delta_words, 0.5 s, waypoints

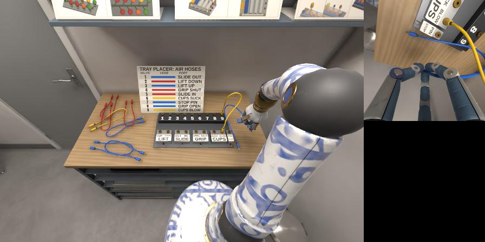R 333 564 454, 10 97 20, 5 -21 98, 5, tips 0 -10 147, 9 5 147, -8 7 148. Base. Head 0 50. Camera 733, 0 77 64, 100 0 0

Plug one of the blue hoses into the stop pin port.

R right 32 up 97 near 10 tipaway 1 ccw 1 close 5t500500499i498498499m502496498 B500500500
